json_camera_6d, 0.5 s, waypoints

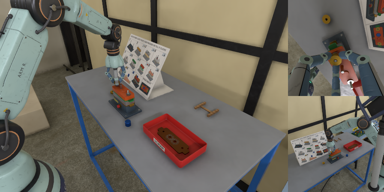R -141 -76 956, 3 84 54, 93 17 -32, 23, tips 0 -20 146, 17 6 145, -17 10 145. Base. Camera 568, -4 -84 -53
{"arm": {"position": [-0.141, -0.076, 0.956], "rotation": [0.363, -0.515, 0.776, 0.931, 0.174, -0.319], "gripper": 0.023, "thumb": [0.000, -0.020, 0.146], "index": [0.017, 0.006, 0.145], "middle": [-0.017, 0.010, 0.145]}, "base": [0.000, 0.000, 0.000]}

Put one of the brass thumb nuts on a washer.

{"arm": {"position": [-0.140, -0.075, 0.954], "rotation": [0.999, -0.038, 0.009, 0.028, 0.539, -0.842], "gripper": 0.008, "thumb": [0.000, -0.010, 0.142], "index": [0.004, 0.010, 0.140], "middle": [-0.008, 0.001, 0.139]}, "base": [0.000, 0.000, 0.000]}
